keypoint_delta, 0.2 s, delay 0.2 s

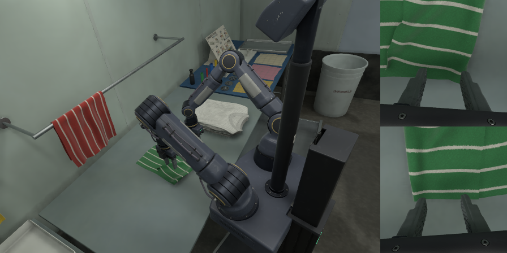R -65 865 963, 5 100 -4, -78 7 63, 46. L -191 865 810, 5 100 -4, 78 -6 -63, 46. Base. Camera 1772, -7 61 79, 99 11 0

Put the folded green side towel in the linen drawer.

R544509462488503507488496507 L550508468490503508490496508 B500500500
